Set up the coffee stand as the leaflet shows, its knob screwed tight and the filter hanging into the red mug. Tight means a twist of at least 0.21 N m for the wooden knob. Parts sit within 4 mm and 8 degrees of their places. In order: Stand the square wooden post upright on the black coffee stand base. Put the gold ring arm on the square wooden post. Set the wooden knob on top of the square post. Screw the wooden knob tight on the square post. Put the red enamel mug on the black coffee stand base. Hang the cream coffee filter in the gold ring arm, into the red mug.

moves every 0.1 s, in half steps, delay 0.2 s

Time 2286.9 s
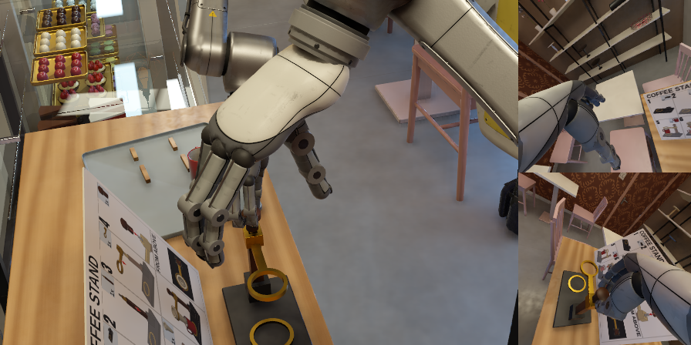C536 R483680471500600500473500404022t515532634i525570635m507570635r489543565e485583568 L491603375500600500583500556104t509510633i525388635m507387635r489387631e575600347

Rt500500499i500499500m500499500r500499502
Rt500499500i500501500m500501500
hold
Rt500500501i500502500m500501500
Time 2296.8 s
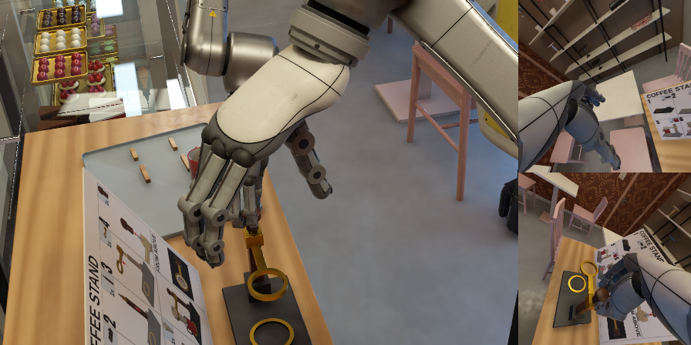C536 R483680471500600500473500404025t515529634i526570635m507571635r489544571e485583568 L491603375500600500583500556104t509510633i525388635m507387635r489387631e575600347

Rt501516495i499495498m499492497r500500497
Rt501516495i499494498r500500497
Rt501516496i499493498m499491497r500500497
Rt501515496m500492497r500500497
Rt501515496r500500497
Rt501515496i500494499r500500497
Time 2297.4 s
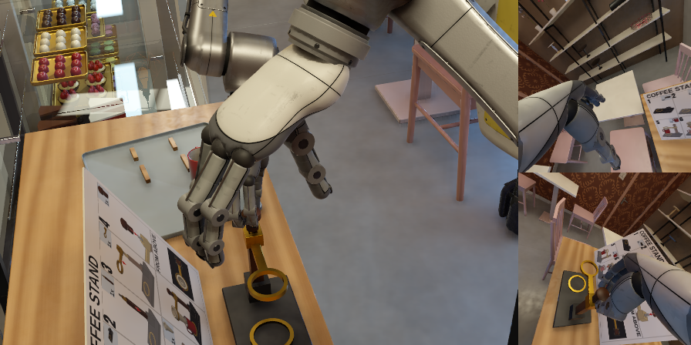C536 R483680471500600500473500404022t515531633i525570635m506569635r489544567e485583568 L491603375500600500583500556104t509510633i525388635m507387635r489387631e575600347

Rt500508499i500497500m500496499r500500499
Rt500501500i499500500m499500500r500500502
Rt500499500i499501500m500501500
hold
Rt500500499i500501500m500501500
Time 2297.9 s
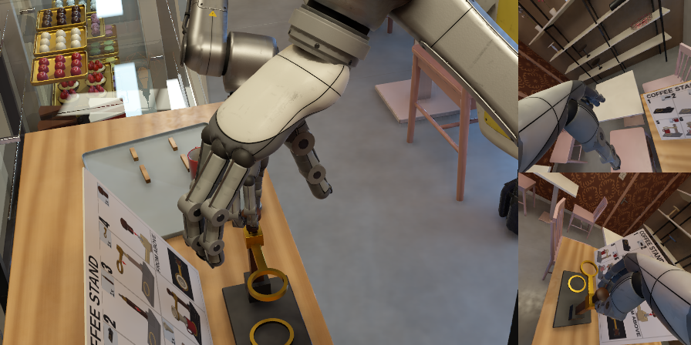C536 R483680471500600500473500404024t515530634i525570635m506570635r489544565e485583568 L491603375500600500583500556104t509510633i525388635m507387635r489387631e575600347

Rt500499500i500502500m500501500
Rt500497500i500504500m500504500
Ri500503500
Ri500501500
Rt500499500i501501500m500502500r500500502
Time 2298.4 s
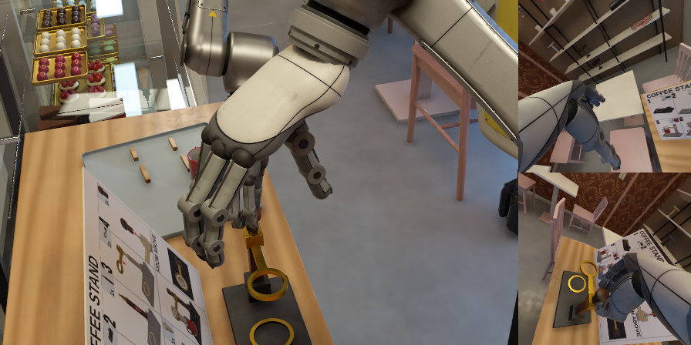C536 R483680471500600500473500404030t515527634i525574635m506573635r489544567e485583568 L491603374500600500583500556104t509510633i525388635m507387635r489387631e575600347

Rt500499500i501502500m500502500r500500504
hold
Rt500499500
Rr500500501
Rt500503500i500497500m500497500
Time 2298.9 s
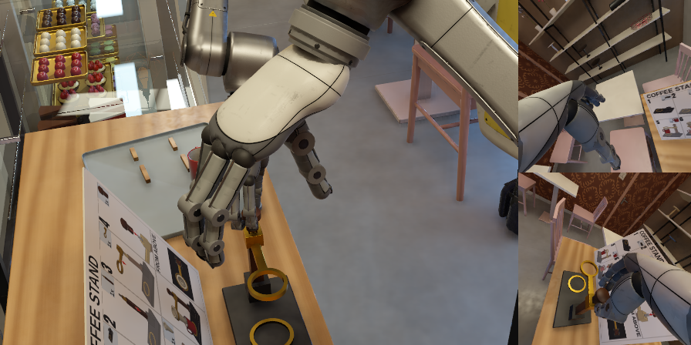C536 R483680471500600500473500404035t514525634i526576635m506577635r489544570e485583568 L491603374500600500583500556104t509510633i525388635m507387635r489387631e575600347

Rt501504500i500496500m500495500
hold
Rt500503500i500496500m501495500
Rt500503500i500496500
Rt500499500i500501500m501500500
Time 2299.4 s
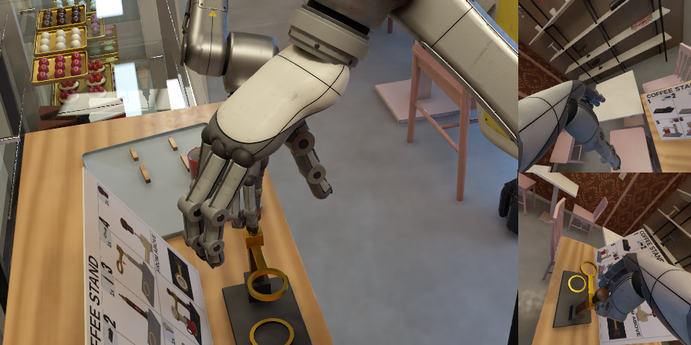C536 R483680471500600500473500404027t515529634i526572635m507571635r489544571e485583568 L491603375500600500583500556104t509510633i525388635m507387635r489387631e575600347

Rt500506499i499499500m500497499r500500499
Rt501513497i499496499m499494498r500500497
Rt501516496i499493498m499493497
Rt501515496m499493497r500500497
Rt501516496i499492498m500491497r500500497
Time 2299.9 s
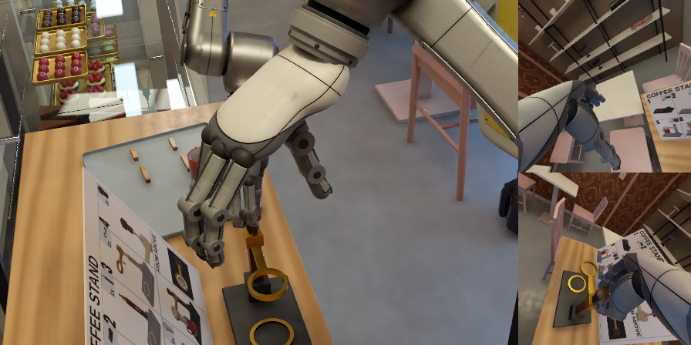C536 R483680471500600500473500404023t515531634i525570635m507570635r489544569e485583568 L491603375500600500583500556104t509510633i525388635m507387635r489387631e575600347

Rt501515496i499493498r500500497
Rt501515495r500500497
Rt501515496m500492497r500501497
Rt501514496m500493497r500501497
Rt500507499i500497500m500496499r500500499
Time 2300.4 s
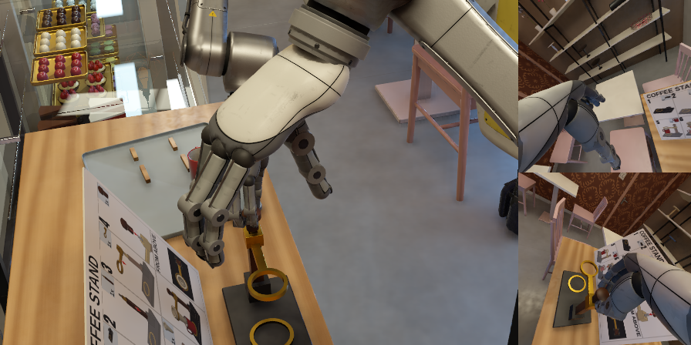C536 R483680471500600500473500404022t515531634i525569635m507569635r489544565e485583568 L491603374500600500583500556104t509510633i525388635m507387635r489387631e575600347

Rt500501500i500501500m499500500r500499502
Rt500499500m500501500
hold
Ri500501500m500501500
Rt500499500m500501500
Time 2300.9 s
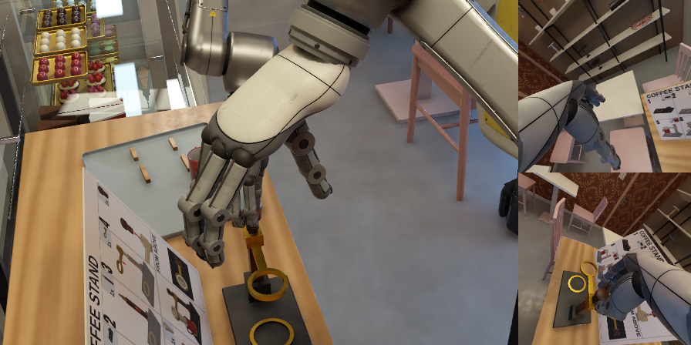C536 R483680471500600500473500404026t515529634i525571635m507571635r489544565e485583568 L491603374500600500583500556104t509510633i525388635m507387635r489387631e575600347

Rt499496500i500504500m500505500
hold
Rm500504500r500500501
Ri500502500m500502500r500500504
Rr500500505
hold
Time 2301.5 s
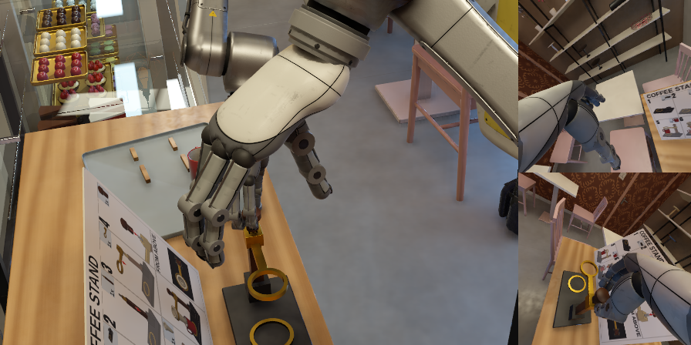C536 R483680471500600500473500404034t514525634i525575635m507576635r489544565e485583568 L491603374500600500583500556104t509510633i525388635m507387635r489387631e575600347

Ri500501500r500500503
hold
Rt501503500i500498500m500496500
Rt501505500i500497500m500495500
Ri500497500m500495500
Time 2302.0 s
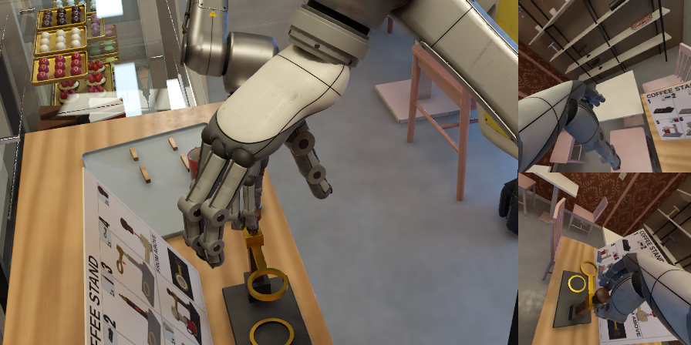C536 R483680471500600500473500404035t514525634i525576635m507576635r489543571e485583568 L491603375500600500583500556104t509510633i525388635m507387635r489387631e575600347

Rt501504500i500497500m500495500
Rt500499500i500497500
Ri500497501m500499500
Rt500501499i500501500m500499499
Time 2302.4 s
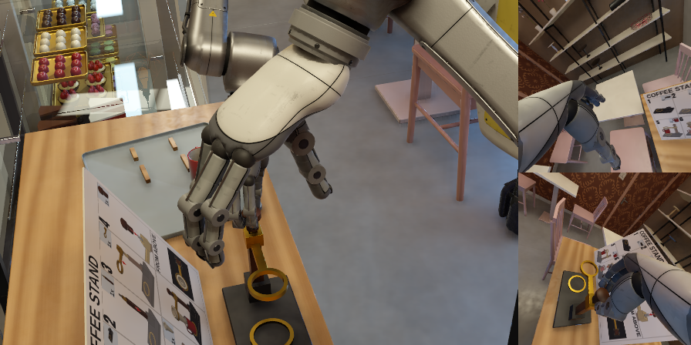C536 R483680471500600500473500404026t515529634i525572635m507571636r489543571e485583568 L491603375500600500583500556104t509510633i525388635m507387635r489387631e575600347

Rt501509498i500499499m500496498r500500499
Rt501512498i500497499m500494498r500500497
Rt501511498
Rt500511498m500493498r500500497
Rt500505499i499499500m500497499r500500499
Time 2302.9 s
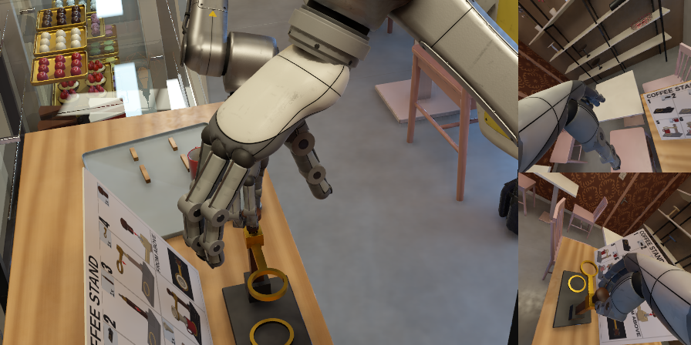C536 R483680471500600500473500404023t515531634i526570635m507570635r489544569e485583568 L491603375500600500583500556104t509510633i525388635m507387635r489387631e575600347

Rt500499500i500500499m500500499r500500502
Ri500501500m500501500
Rt500499500i500501500m500501500
Rt500499500i500502500m500501500
Ri500502500m500502500
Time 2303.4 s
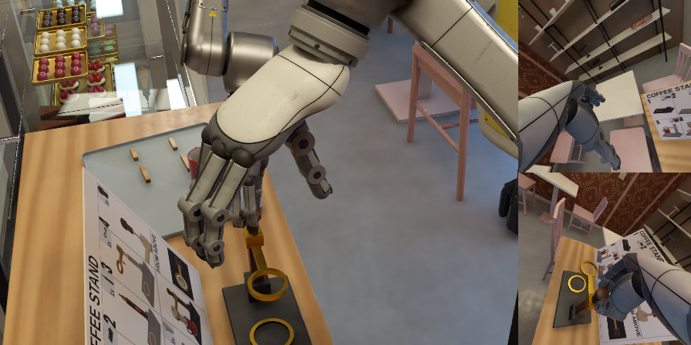C536 R483680471500600500473500404027t515528634i525572635m507571635r489544570e485583568 L491603374500600500583500556104t509510633i525388635m507387635r489387631e575600347

Rt500497500i500503500m500503500
Ri500502500
Rm500502500
Ri500501500m500503500r500500501
Rt500499500i500502500
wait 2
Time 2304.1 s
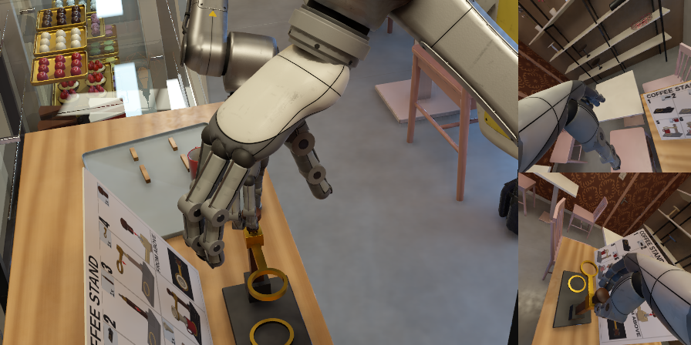C536 R483680471500600500473500404034t514526634i526575635m507576635r489544571e485583568 L491603374500600500583500556104t509510633i525388635m507387635r489387631e575600347

hold
Rt501503500i500498501m500496500
Rt501505500i500497500m500495500
Ri500496500m500495500
Rt501504500i500495500m500495500
Rt500499500
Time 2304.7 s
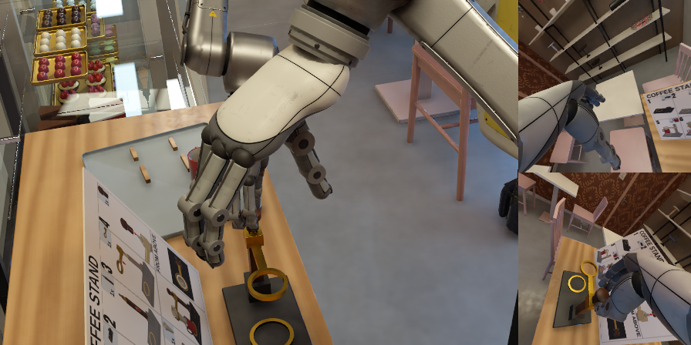C536 R483680471500600500473500404028t515529634i526573635m507572635r489544571e485583568 L491603375500600500583500556104t509510633i525388635m507387635r489387631e575600347

Rt500501500i500501500m500499500
Rt501509498i499498499m499496498r500500499
Rt502519495i499494498m499492497r500500497
Rt502524492i499490497m499489495
Rt502522493r500500497
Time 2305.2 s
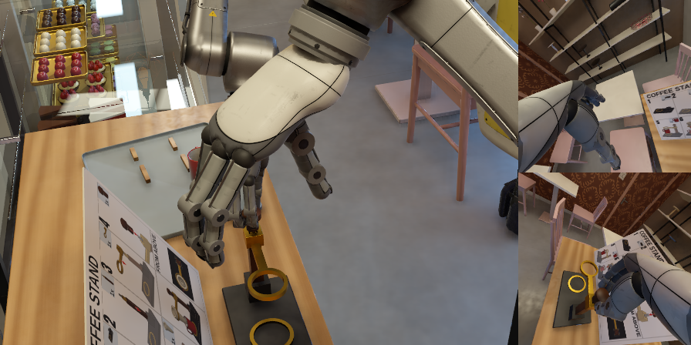C536 R483680471500600500473500404024t515530634i525571635m507570635r489544570e485583568 L491603374500600500583500556104t509510633i525388635m507387635r489387631e575600347

Rt501515496i499493498m500492497r500500497
Rt501515496r500500497
Rt501515496r500500497
Rt501514496i499494499r500501497
